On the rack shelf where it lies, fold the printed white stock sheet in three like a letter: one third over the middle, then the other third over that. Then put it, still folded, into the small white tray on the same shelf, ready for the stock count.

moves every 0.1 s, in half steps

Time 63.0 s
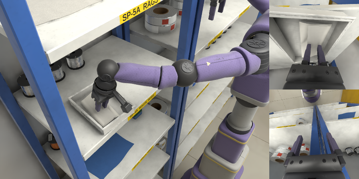C543 R572601457500600500436500423068e603579496 L465649384476596510428489432018e534609382

L512526501
L510520501
L512514501
L512508501
hold
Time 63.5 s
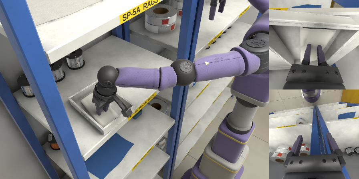C543 R573601457500600500436500423068e603579496 L465654384476596511428490431017e533610384

L510498501
L510486501
L510466501
L512446501
L514450502
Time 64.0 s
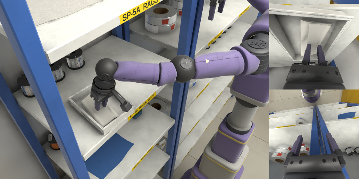C543 R572601456500600500436500423068e603579496 L465646384476596511428490431018e533606385

L514476504
hold
hold
hold
L512498501
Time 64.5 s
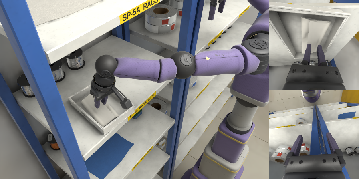C543 R572601457500600500436500423068e603579496 L465644384476597511428490431018e533604386

L514494502500500500540
L522478505498502502540
L532460506498504502540
L550454506496506501500
L565456512496510501500
